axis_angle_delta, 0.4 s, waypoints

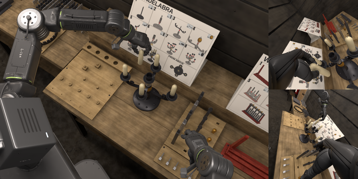R 471 -225 324, 0 0 -100, 44 90 0, 81, tips 13 -10 103, 18 89 104, 3 89 105, -11 90 102, -24 88 86. L 595 202 305, 6 3 -100, -75 66 -2, 14, tips 13 -27 104, 20 -55 105, 5 -53 104, -8 -35 47, -18 -35 43. Base. Camera 188 -290 1190, 28 37 -89, 80 -59 1

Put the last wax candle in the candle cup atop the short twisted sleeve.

right position: 0.0 0.0 0.0; rotation: 1.00 0.07 0.00 0.1
left position: -1.1 -7.7 1.7; rotation: -1.00 -0.01 -0.07 0.5; gripper: 0.0; thumb: 0.2 -1.5 -0.5; index: -0.1 0.8 -0.3; middle: 0.0 0.6 -0.2; ring: 0.0 0.1 0.0; little: 0.0 0.0 0.0
base: 0.0 0.0 0.0
